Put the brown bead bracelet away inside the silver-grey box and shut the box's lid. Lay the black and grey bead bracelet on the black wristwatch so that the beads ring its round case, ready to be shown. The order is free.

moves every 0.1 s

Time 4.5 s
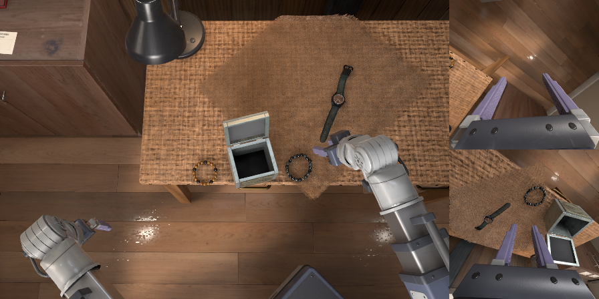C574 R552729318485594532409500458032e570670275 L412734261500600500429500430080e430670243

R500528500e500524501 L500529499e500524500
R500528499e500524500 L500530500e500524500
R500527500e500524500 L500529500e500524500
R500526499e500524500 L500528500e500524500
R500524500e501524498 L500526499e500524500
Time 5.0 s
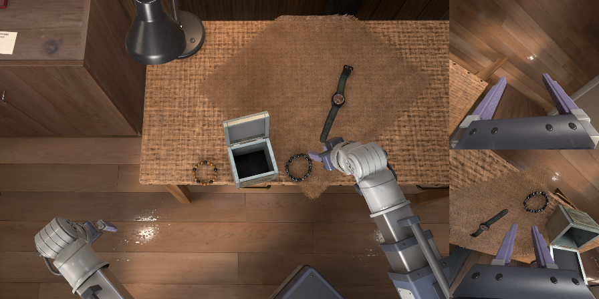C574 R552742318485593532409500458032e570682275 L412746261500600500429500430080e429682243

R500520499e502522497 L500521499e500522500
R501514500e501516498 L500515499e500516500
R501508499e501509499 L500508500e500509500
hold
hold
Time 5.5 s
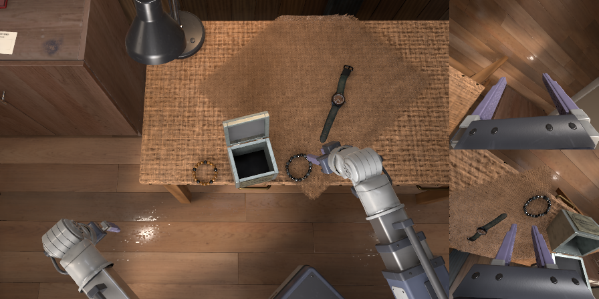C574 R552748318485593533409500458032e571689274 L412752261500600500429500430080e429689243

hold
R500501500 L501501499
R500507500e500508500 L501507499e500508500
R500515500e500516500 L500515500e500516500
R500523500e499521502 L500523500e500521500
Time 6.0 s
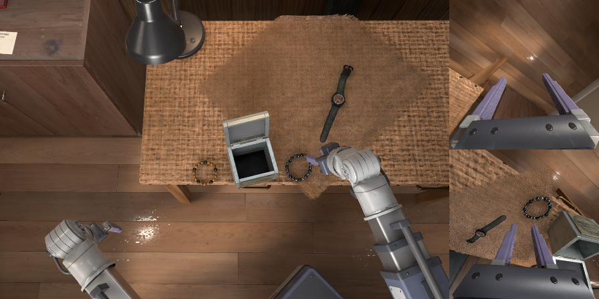C574 R552752318485593533409500458032e571692274 L412756261500600500429500430080e430692243

R500529500e499524503 L500529500e500524500
R500530499e498524503 L500530499e500524500
R500529499e499524502 L500530500e500524500
R500526499e500524499 L500527499e500524500
R500520500e502523496 L500522500e500523500
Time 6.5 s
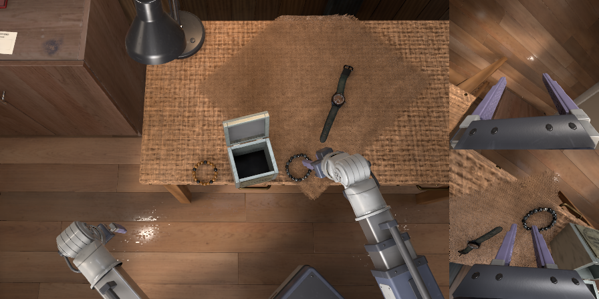C574 R552764318485593532409500458032e570705275 L412769261500600500429500430080e430705243

R500511500e502514497 L500513499e500514500
hold
hold
hold
L500499500
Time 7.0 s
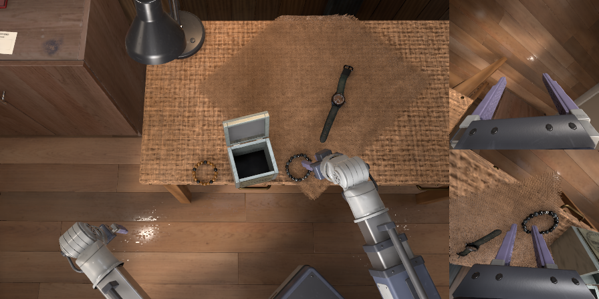C574 R552766318484593533409500458032e571708274 L412771261500600500429500430080e430708243

hold
R500499499
R500500499 L500500500
R500501499 L500501500
R500502500 L500502500
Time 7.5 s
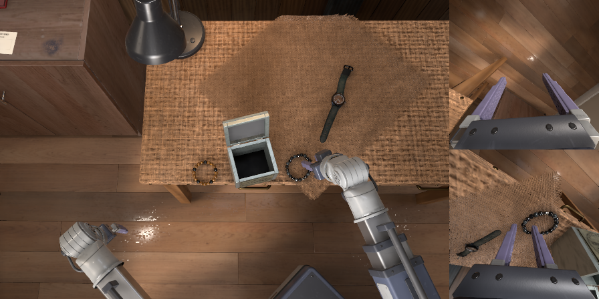C574 R552767318485593533409500458032e570708274 L412771261500600500429500430080e429708243

R500503500 L501503499
R500504500 L501504499
R501504499 L500504499
R500503499 L500503500
R500502500 L500502500
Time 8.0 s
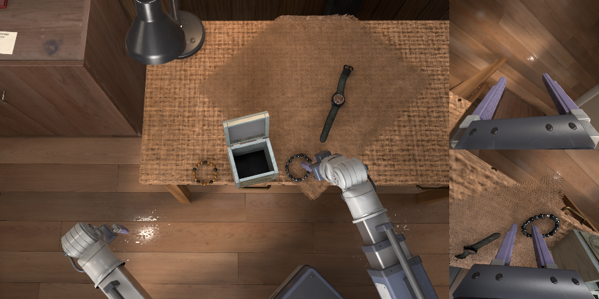C574 R552769318485593533409500458032e571711274 L412774261500600500429500430080e430711243

R500501500 L500501500
hold
hold
R500500500500500500497
hold
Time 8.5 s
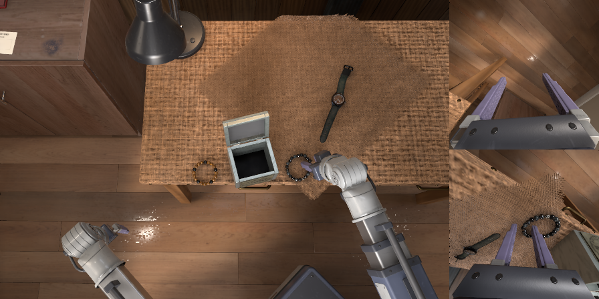C574 R552770318485593533409500458032e570711274 L412774261500600500429500430080e429711243

hold
R500499499
R500499499501500500497
hold
R500499500500500500497
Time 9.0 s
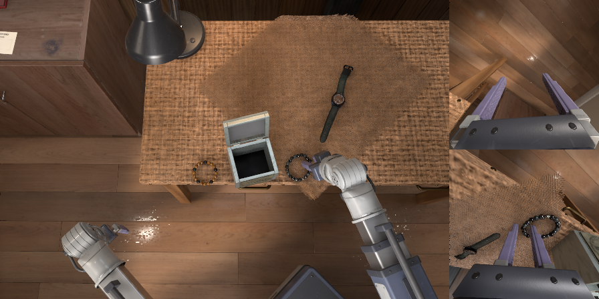C574 R552770318485593534409500458023e570711274 L412774261500600500429500430080e429711243

hold
R500499500500500500497
hold
R500499499500500500497
hold
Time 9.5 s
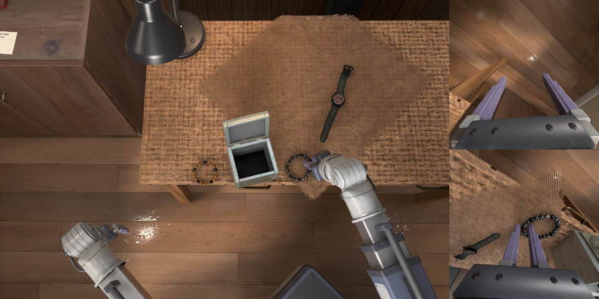C574 R552770318485593533409500458017e570711274 L412774261500600500429500430080e429711243

R501499499500500500497
hold
R500499500500500500497
hold
R500499500500500500497
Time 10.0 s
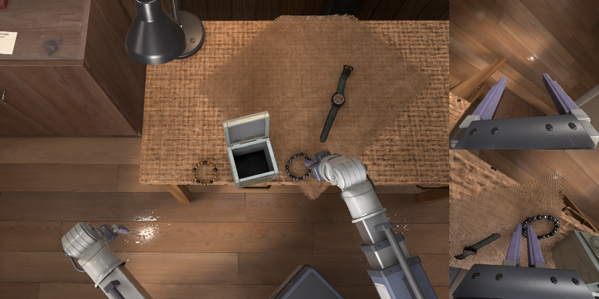C574 R552770318485593533409500458010e570711274 L412774261500600500429500430080e429711243

hold
hold
hold
hold
hold
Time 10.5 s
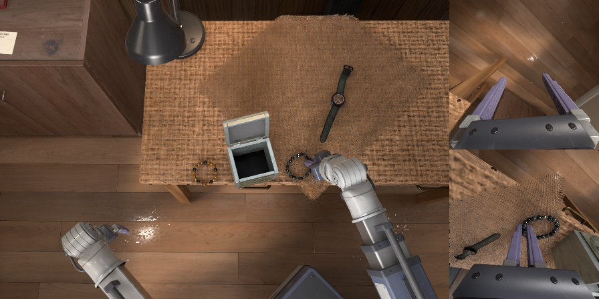C574 R552770318485593533409500458009e570711274 L412774261500600500429500430080e429711243

R500499499
hold
hold
hold
R500496499 L500497499
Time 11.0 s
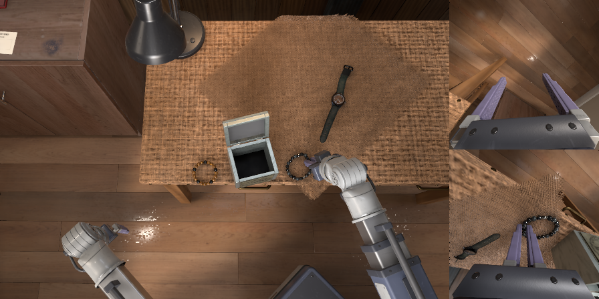C574 R552770318485593533409500458009e570711274 L412774261500600500429500430080e429711243

R500491499e501492499 L500491499e500492500
R500482500e501484499 L500483500e500484500
R500474500e502478498 L500475500e500478500
R501468500e503476496 L501469500e500476500
R501468499500500500500e503476495 L501468499e500476500
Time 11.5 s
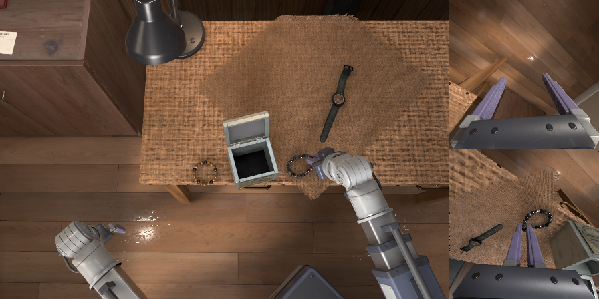C574 R552760318484592535409500458009e571703273 L412765261500600500429500430080e429703243

R500469499e502476497 L500469499e500476500
R500470500e501476499 L500468500e500476500
R500470500e501476499 L500468500e500476500
R500471499e501476500 L500470500e500476500
R500475499e499476502 L500474499e500476500
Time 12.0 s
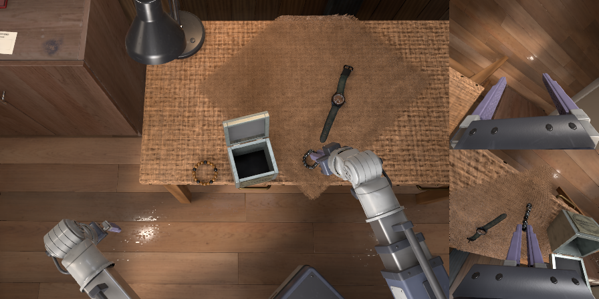C574 R552747318484592535409500458009e571691273 L412752261500600500429500430080e430691243

R500483499e499483503 L500482499e500483500
hold
hold
R500500500
hold
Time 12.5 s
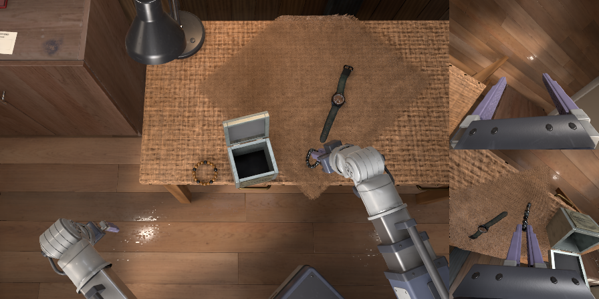C574 R552745318485593534409500458009e571686274 L412749261500600500429500430080e430686243

hold
hold
hold
hold
hold
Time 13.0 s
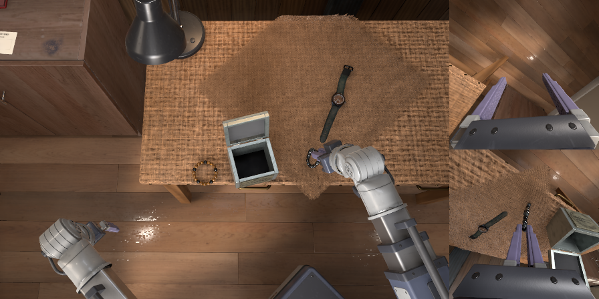C574 R552745318485593534409500458009e571686274 L412749261500600500429500430080e430686243

hold
hold
hold
hold
R501499502
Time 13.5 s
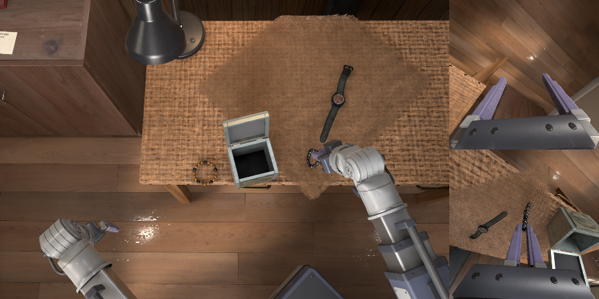C574 R552745318485593534409500458009e571686274 L412749261500600500429500430080e430686243

R504498512502502501500
R508496523503504501500
R513495535505507502500
R516494543506508502500
R517493547506508502500
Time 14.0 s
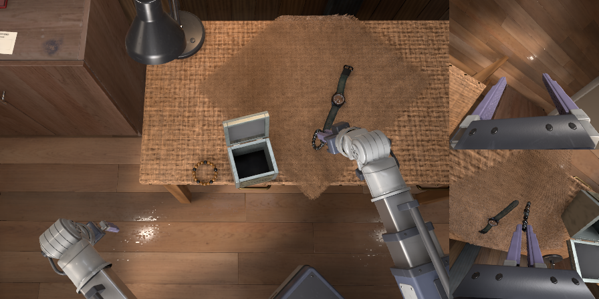C574 R557743334486590541406500467009e573686282 L412749261500600500429500430080e430686243

R517493548506508501500
R517493547506508501500
R517492546506508502500
R518491546507509502500
R516492544506508502500
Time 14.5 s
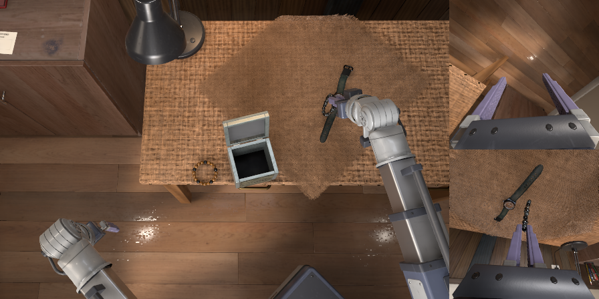C574 R566740357490585551402500480009e577686299 L412749261500600500429500430080e430686243

R513493535505507501500
R509494524504505500500
R505496511
hold
hold
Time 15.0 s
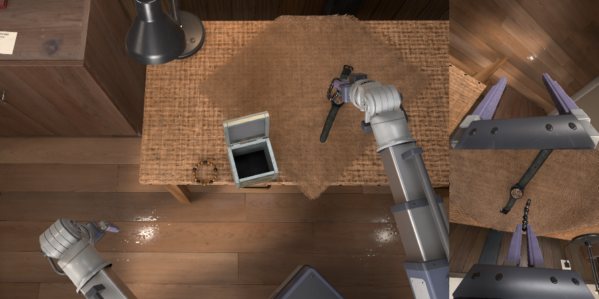C574 R569739366492583555401500486009e579686307 L412749261500600500429500430080e430686243

hold
hold
hold
R500499497
R500499495
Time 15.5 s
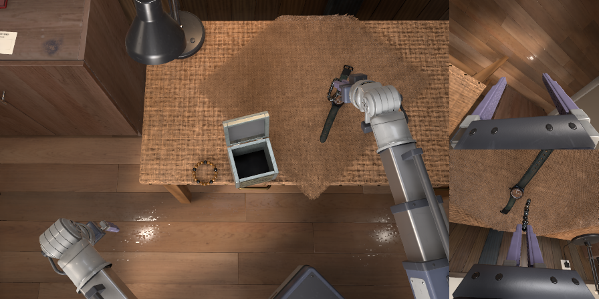C574 R569739366492583555401500486009e579686307 L412749261500600500429500430080e430686243

hold
hold
hold
hold
hold
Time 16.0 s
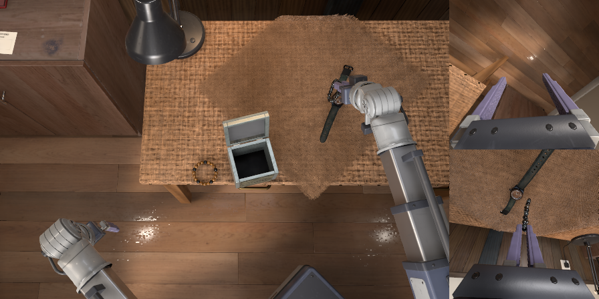C574 R569739365492583555401500486009e579686306 L412749261500600500429500430080e430686243

R500501499 L500501500
R500508499e501509500 L500508500e500509500
R500516499e501517500 L500516500e500517500
R500520500e501522500 L500521499e500522499
R500517500e501519500 L500518499e500519499
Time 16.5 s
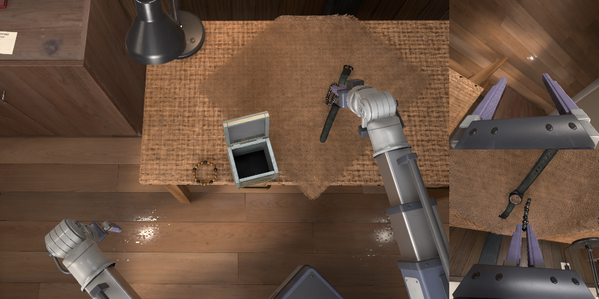C574 R569745365492583555401500486009e579692306 L412756261500600500429500430080e429692243

R500509499e501511500 L500509499e500511500
hold
hold
hold
hold
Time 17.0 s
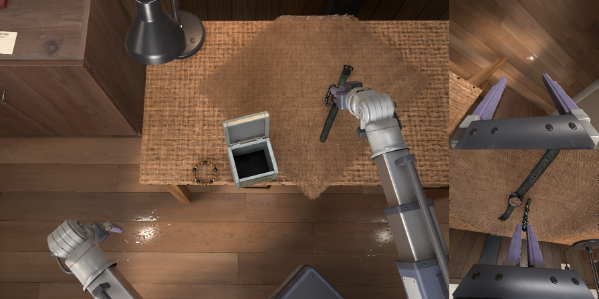C574 R569747365492583555401500486009e579695306 L412757261500600500429500430080e429695243

R502500500499500500500
R507502502497500500500
R513506505494500500500
R516511505490500499500
R515513504486500498500
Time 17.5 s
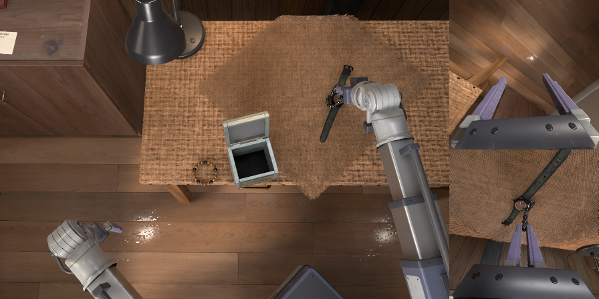C574 R574750367493588546401500486009e582695311 L412757261500600500429500430080e429695243

R512514502484500497500
R512513502484500498500
R516510502485500498500
R519507502488500498500
R518504501492500498500
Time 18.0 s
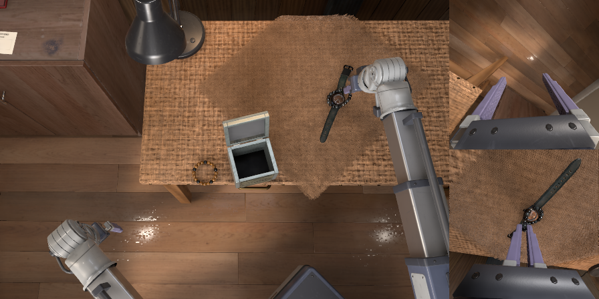C574 R582756368497597524401500486009e586695327 L412757261500600500429500430080e429695243

R513501500495500499500
L500499499
R502499500
hold
hold
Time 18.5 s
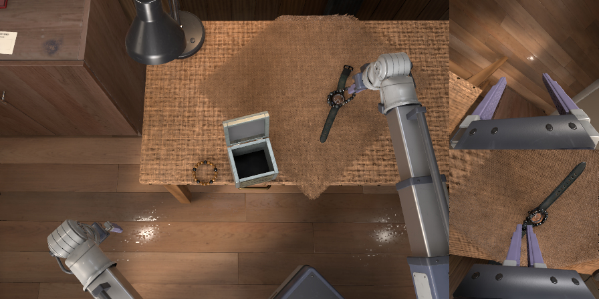C574 R584756368497598521401500486009e588695330 L412757261500600500429500430080e429695243

hold
R500503499e500504500 L500503499e500504500
R500510499e500512500 L500511500e500512500
R500518499e500519500 L500519500e500519500
R500522500e500523501 L500522500e500523500
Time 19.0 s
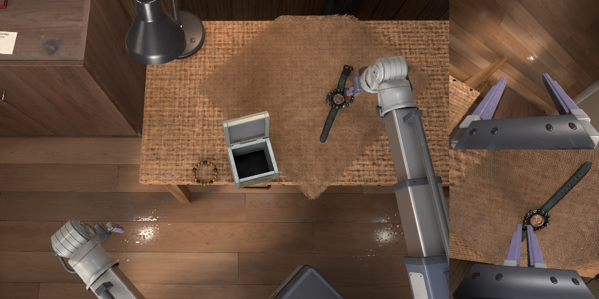C574 R584761368497598521401500486009e588699330 L412763261500600500429500430080e429699243

R500519500e500521501 L500520499e500521500
R500512499e500513501 L500512499e500513500
hold
hold
hold
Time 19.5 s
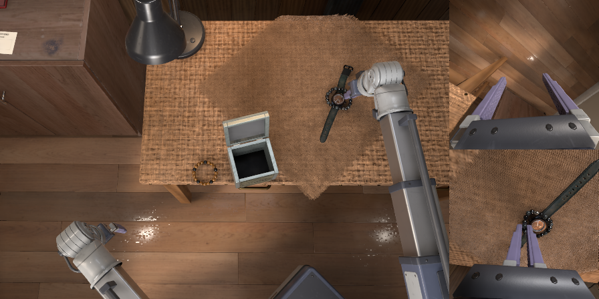C574 R584766368497598521401500486009e588704330 L412767261500600500429500430080e429704243

hold
R500499500
R500499500500500500510
hold
hold
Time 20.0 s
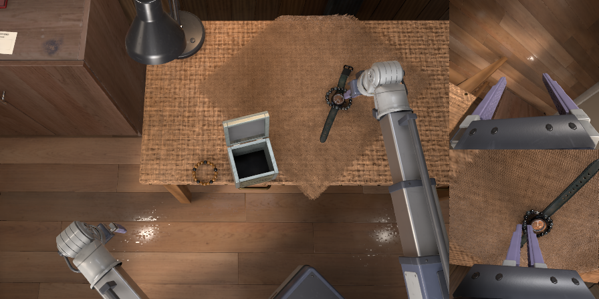C574 R584766368497598521401500486015e588704330 L412767261500600500429500430080e429704243

hold
hold
hold
hold
hold
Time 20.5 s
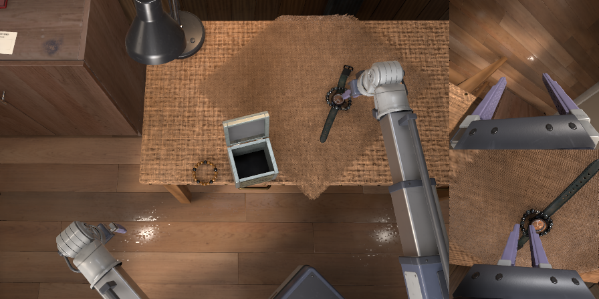C574 R584766368497598521401500486019e588704330 L412767261500600500429500430080e429704243

R500497499 L500497499
R500491499e500492500 L500491499e500492500
R500482499e500484500 L500482499e500484500
R500473499e501478499 L500473499e500478500
R500468499e501476497 L500469499e500476500
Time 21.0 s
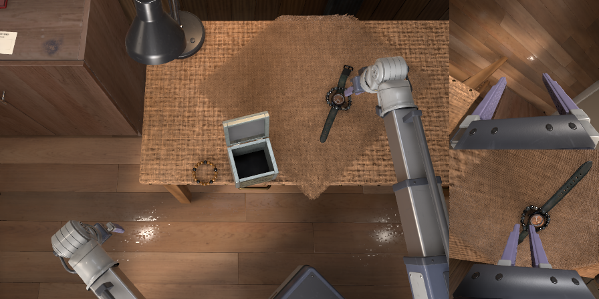C574 R584759368497598521401500486019e588699330 L412760261500600500429500430080e429699243

R500468500e501476497 L500468500e500476500
R500468500e501476498 L500468500e500476500
R500470500e500476500 L500470500e500476500
R500475499e500476502 L500475499e500476500
R500484499e500485502 L500484499e500485500
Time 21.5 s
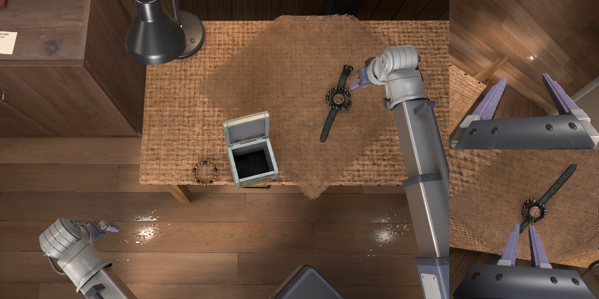C574 R584747368497598521401500486019e588686330 L412748261500600500429500430080e429686243

hold
hold
hold
hold
L501499500500500500460
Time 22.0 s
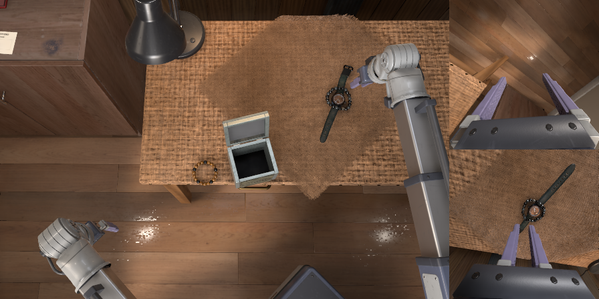C574 R584746368497598521401500486019e588685330 L412748261500600500429500430080e429685243

R502497495502501500500 L507499505503501501460
R505496489505501501500 L515498513507502503460
R509494482508502501500 L525497522512503505500
R511492478510502501500 L532495528515504506460
R512491476511503500500 L537493532516505507463
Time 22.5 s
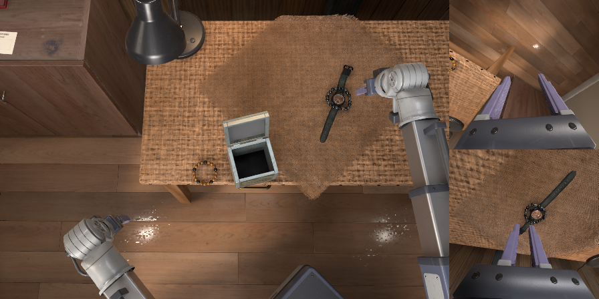C574 R588745362497595532401500488019e591685319 L422747271494598516425506434056e441685242

R512490475512502501500 L537491533516505507500
R512489475512502501500 L539490534514506506500
R512488476512503501500 L540491533510508506500
R512488476511503500500 L541493533506509506500
R511487476511503501500 L541495532504510505500
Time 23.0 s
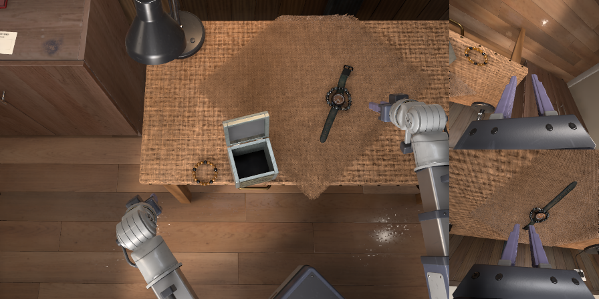C574 R594739350497587550400501493019e596685295 L442743288486593535417508445033e463685244

R511486475512503501500 L541496532502510505500
R511485476512502501500 L539496531502510505500
R508489483508501500500 L526497521501507503500
R504494492 L511498509
hold
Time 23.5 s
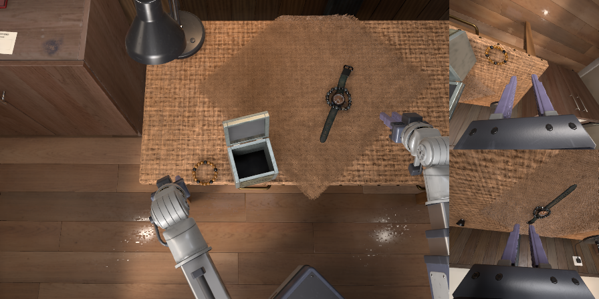C574 R597735342498579561400501496019e600685278 L455742298485591538411504455033e476685252

L500499499500500500500
hold
hold
L501498501
L509498508501503501500
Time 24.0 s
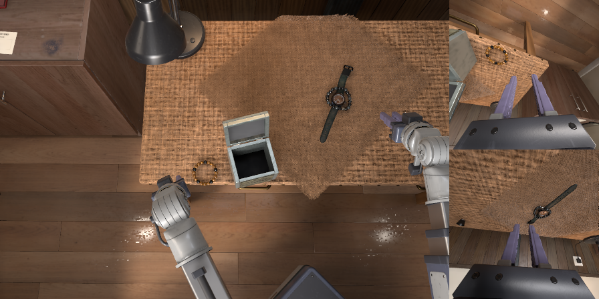C574 R598735342498579561400501496019e600685278 L456742299485591538411504455033e477685252

L524497520501507503500
L535497527501509504500
L531497523501507504500
L517497512
hold
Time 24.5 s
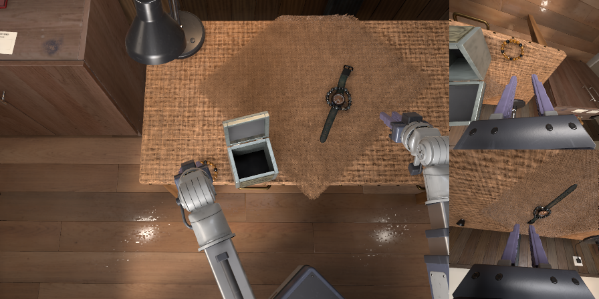C574 R597735342498579561400501496019e600685278 L468741308484590541406500465033e487685259

L500499500500501500500
hold
hold
R501497498501501500500
R504493492504501500500
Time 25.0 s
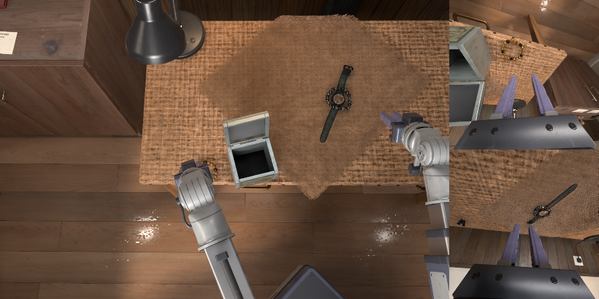C574 R598735341498579562400501497019e600685278 L468741308485590541406500466033e487685259

R509488483508502501500
R511485479509502501500
R507488484507502501500
R502494493
hold
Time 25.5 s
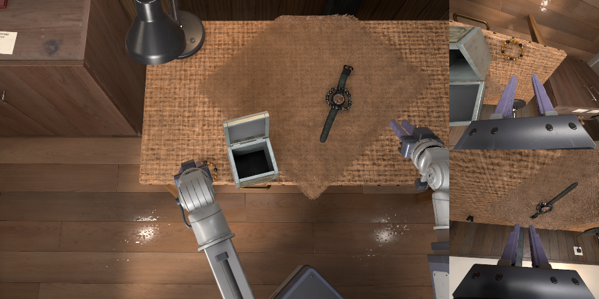C574 R601730335499572569400499499019e602685266 L468741308485590541406500466033e487685259

R500499500
hold
L500499499
L502499498
L503499497
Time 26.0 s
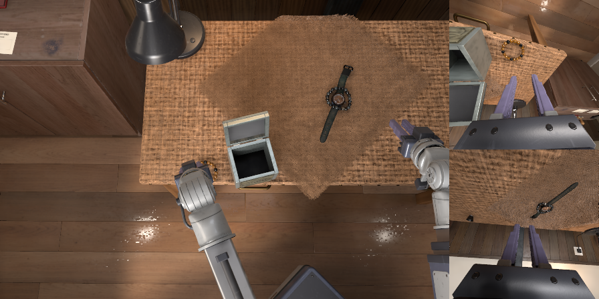C574 R601730335499572569400500499019e602685266 L469741308485590541406500466033e487685259

L503499497
hold
hold
hold
hold
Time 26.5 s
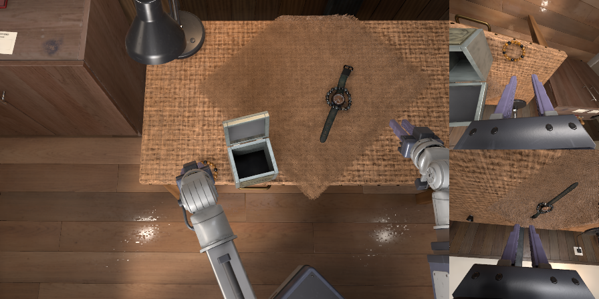C574 R601730335499572569400500499019e602685266 L469741307485590541406500466033e488685258

hold
L499499499
hold
hold
L500499499
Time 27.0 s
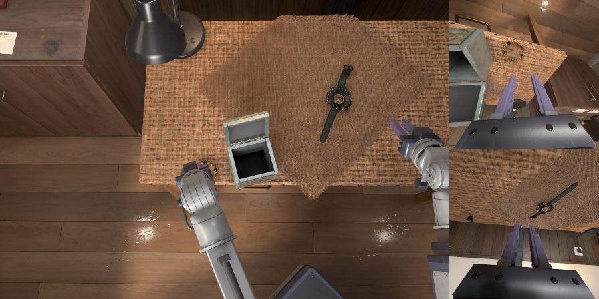C574 R601730335499572569400500499019e602685266 L469741307485590541406500466033e488685258

hold
hold
R500500499 L500500499
R500505499e500506500 L500506499e500506500
R500513499e500514500 L499514500e500514501
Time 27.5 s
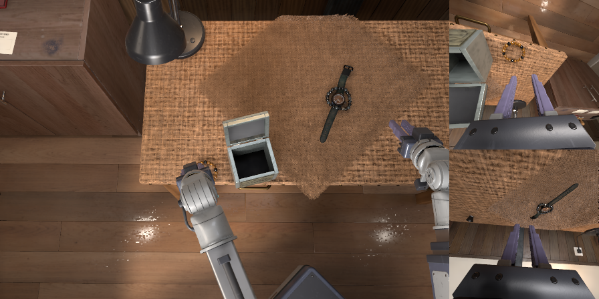C574 R601732335499572569400500499019e602686266 L469743307485590541406500466033e488686258

R499522500e500521501 L499522500e499521502
R499528500e500524503 L499528500e499524503
R500530500e500524504 L500530499e499524504
R500528499e500524502 L500529499e499524503
R500526499e500524500 L500528499e500524501
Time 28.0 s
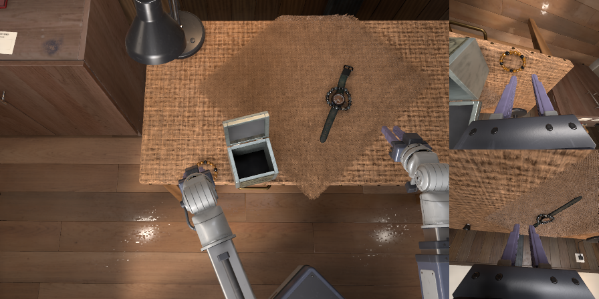C574 R601745335499573568400500499019e602698267 L469756307485591540406500466033e488698259

R499526499e500524500 L500528500e500524501
R500526500e500524501 L499528500e500524501
R500523500e500524499 L500525500e500524499
R500516499e500521496 L499518499e501521496
R499508499 L500509499
